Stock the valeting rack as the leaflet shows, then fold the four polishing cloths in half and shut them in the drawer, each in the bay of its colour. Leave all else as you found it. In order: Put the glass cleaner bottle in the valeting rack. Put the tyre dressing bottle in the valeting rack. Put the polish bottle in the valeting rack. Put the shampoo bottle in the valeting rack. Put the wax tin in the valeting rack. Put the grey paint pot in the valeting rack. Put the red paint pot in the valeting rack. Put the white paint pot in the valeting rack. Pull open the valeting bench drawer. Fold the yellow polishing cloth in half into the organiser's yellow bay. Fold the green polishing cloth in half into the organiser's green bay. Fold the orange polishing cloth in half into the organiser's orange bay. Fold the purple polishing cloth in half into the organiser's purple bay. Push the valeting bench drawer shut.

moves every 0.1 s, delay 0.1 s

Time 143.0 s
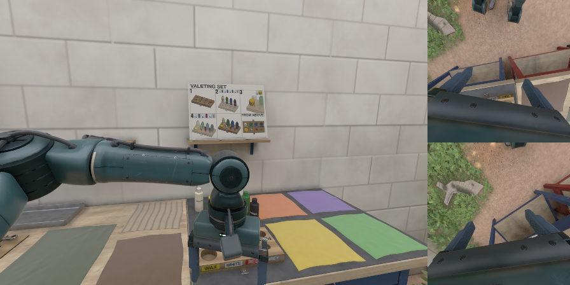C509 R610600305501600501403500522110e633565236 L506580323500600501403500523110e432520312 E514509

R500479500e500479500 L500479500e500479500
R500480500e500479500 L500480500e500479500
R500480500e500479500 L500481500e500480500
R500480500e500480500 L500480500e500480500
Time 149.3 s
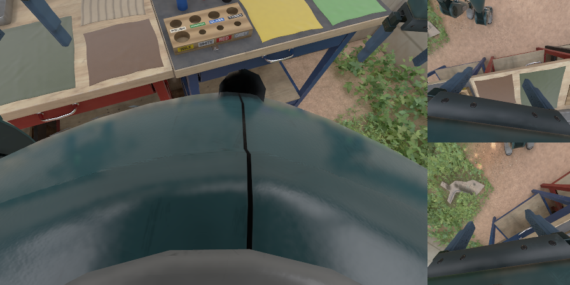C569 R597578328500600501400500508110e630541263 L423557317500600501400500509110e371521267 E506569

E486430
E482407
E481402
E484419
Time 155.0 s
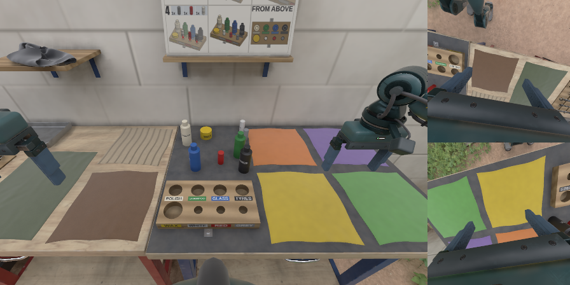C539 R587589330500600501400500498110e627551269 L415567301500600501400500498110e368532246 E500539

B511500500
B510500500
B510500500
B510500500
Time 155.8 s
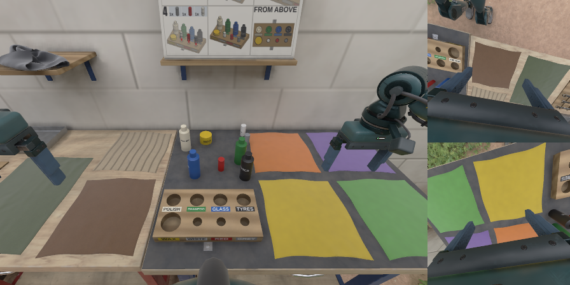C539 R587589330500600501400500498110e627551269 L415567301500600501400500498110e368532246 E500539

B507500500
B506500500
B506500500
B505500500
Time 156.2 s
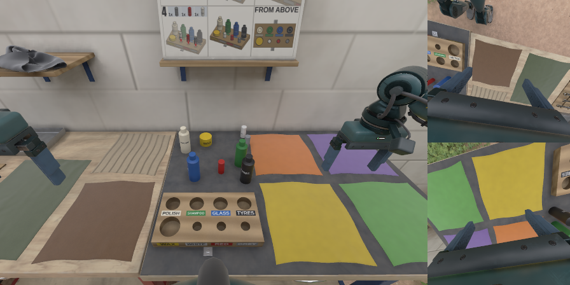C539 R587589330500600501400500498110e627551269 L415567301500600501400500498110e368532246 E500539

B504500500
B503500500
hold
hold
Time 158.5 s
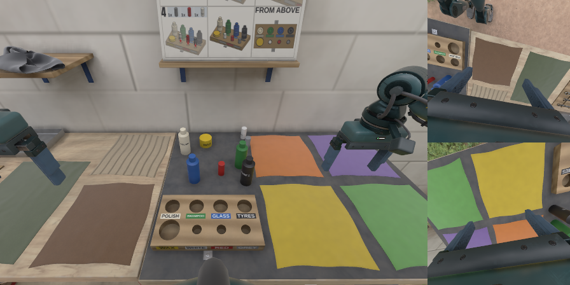C539 R587589330500600501400500498110e627551269 L415567301500600501400500498110e368532246 E500539

R487502503503498500500 L519509510503502500500
R480503505505498501500 L527514516505502500500
R475503506505498501500 L532517519506502499500
R474502506506497500500 L534518521506503499500
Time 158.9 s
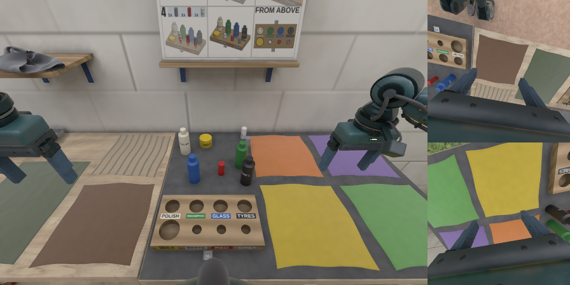C539 R582589331500600505400500496088e626552270 L422570305500600505400500500086e370529251 E500539

R474502506506497500500 L534519521506503499500
R475502505506497501500 L536518521506503499500e516487530
R475503505506497501500 L537516521506503499500e519488532
R476504505506497501500 L536515522506503499500
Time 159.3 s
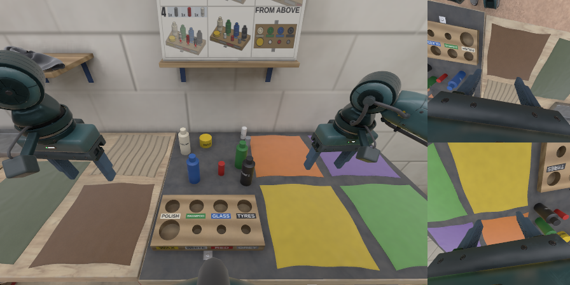C539 R570590334499599515400500491073e622554276 L439579316501599514400500505073e378523268 E500539

R475504504505497501500 L535516522506503499500
R474505504505497501500 L535517521506503499500
R474506505506497501500 L536517520507502499500
R475505506506497501500 L537517521507502499500
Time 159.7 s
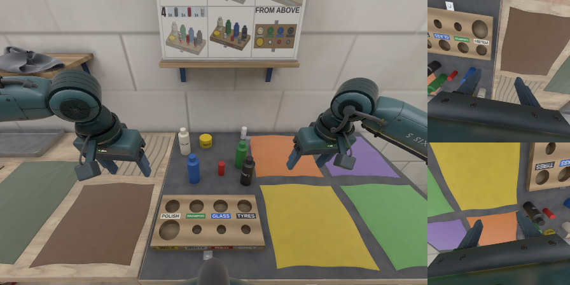C539 R560592336497598521401500487073e619556279 L452585324502598521400500509073e385522278 E500539

R475503505506497500500 L538516522506503499500e530499529
R475502505506497500500 L536515523506503499500
R476501505506497501500 L533514522506503499500
R481500504505498501500 L527512517505502499500
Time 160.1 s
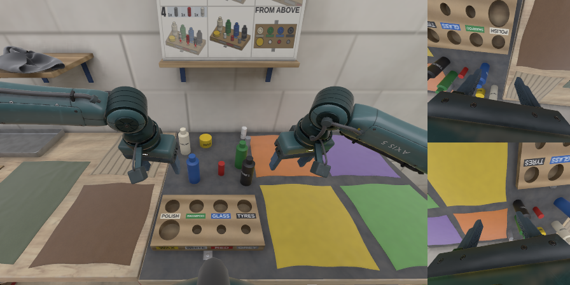C539 R548594338495595531402501482073e613559285 L469593334504595531401500514073e400523293 E500539

R488501502 L519509511504502499500
R494501501501499500500 L510504506
hold
hold
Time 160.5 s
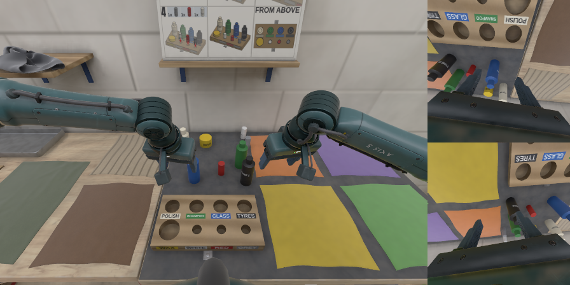C539 R544594339494594534402501481073e611560287 L476596338506594534401500516073e405525297 E500539

hold
L502503507
L505505514
R500500500 L508507520
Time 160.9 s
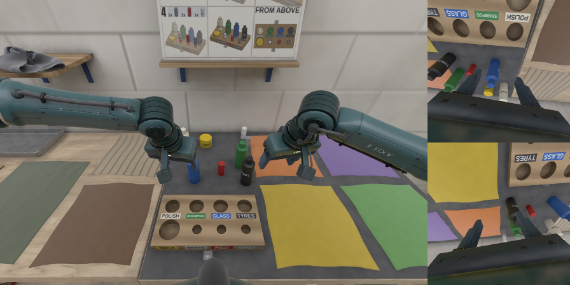C539 R544594339494594534402501480073e612560287 L477597340506594535401500516073e405525297 E500539

L510508523e518504510
L510512523
L509514521
L507518516
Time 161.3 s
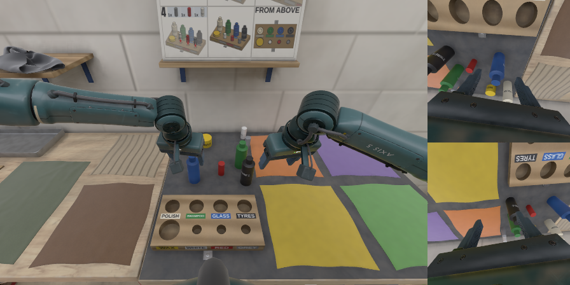C539 R544594339494594534402501480073e611560287 L481601350506594534401500516073e412528301 E500539

L504521512
L503525510
L501525509
L501520507
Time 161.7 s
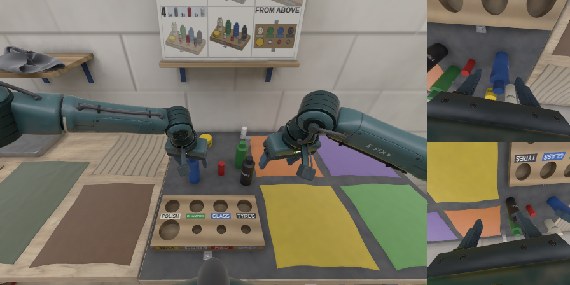C539 R544594339494594534402501480073e612560287 L483612356506594534401500516073e417536304 E500539

L501513506
L501507503
hold
L500500500
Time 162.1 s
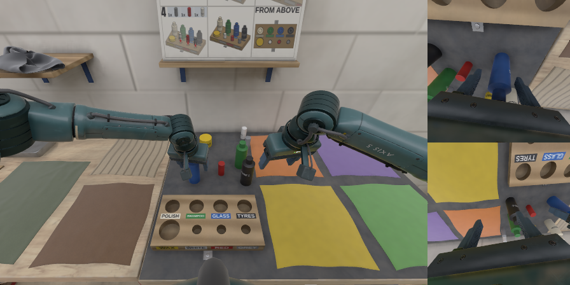C539 R544594339494594534402501480073e612560287 L483616357506594534401500516073e418538305 E500539

hold
L500500500500500500460
L500500500500500500460
L500500500500500500460
L500500500500500500460
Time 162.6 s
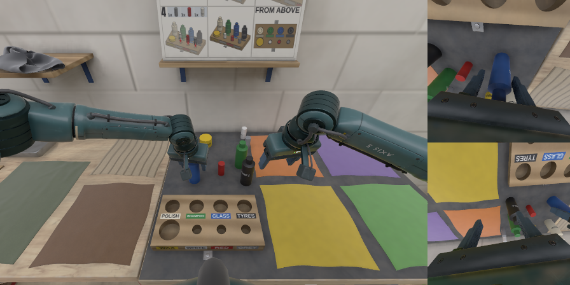C539 R544594339494594534402501480073e612560287 L483616357506594535401500516055e418538305 E500539

L500500500500500500460
L500500500500500500460
L500499500500500500490
L500499500500500500490
L500499500500500500490
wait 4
R500500502 L500493500e501493500
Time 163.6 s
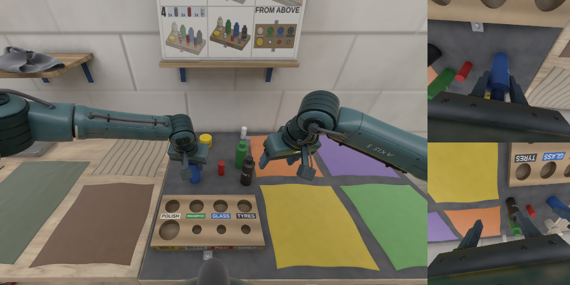C539 R544594339494594534402501480073e612560287 L483616357506594534401500516041e418538305 E500539

R500501503 L500484500
R500501505 L500477500
R499502506 L501475499
R499501506 L503476497
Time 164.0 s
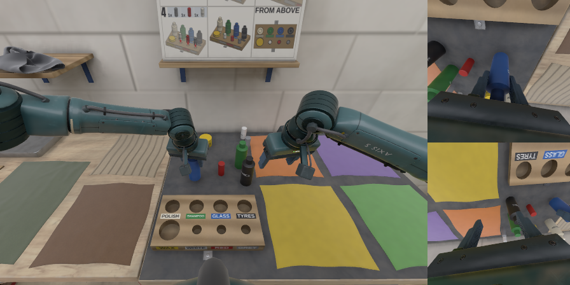C539 R544594340494594534402501480073e611560287 L483611357506594535401500516041e418534304 E500539

R500501505 L505481492
R501500505 L509488486
R500500505 L513494481e505490500
R500500505 L516498478
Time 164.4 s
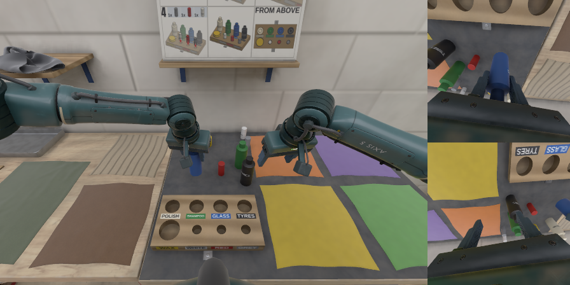C539 R543595343494594534402501480073e610560288 L485602354506594535401500516041e417530304 E500539

R500500505 L517499476
R500501505 L517500475
R499501505 L516500476
R500501505 L516500476
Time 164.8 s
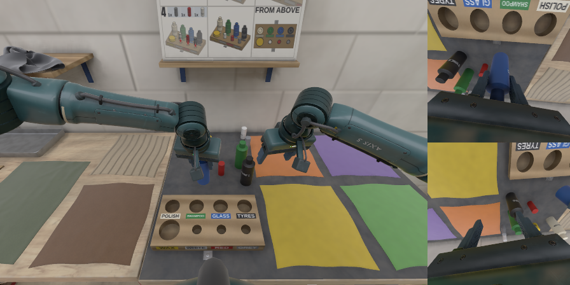C539 R543595345494594534402501480073e609560289 L492602344506594535401500516041e421528305 E500539

R500501506 L517500476
R500501506 L518500475
R500500506 L517501475
R500500506 L515503477e516498503
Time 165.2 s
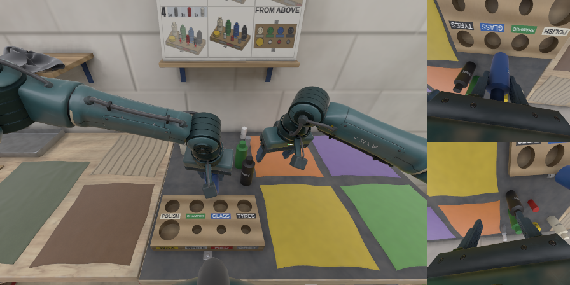C539 R543595347494594534402501480073e608560290 L500602334506594535401500516041e426527306 E500539

R500501505 L513505482e515497502
R500501504 L508507489e510503502
R501500504 L503509496e505507502
R500499503 L501506500e502503501
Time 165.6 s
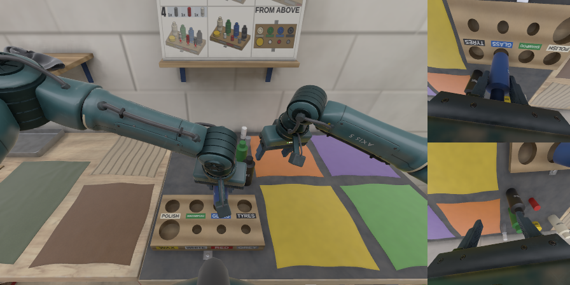C539 R543596350494594534402501480073e607560291 L505604326506594535401500516041e432527307 E500539

hold
hold
hold
L498500500
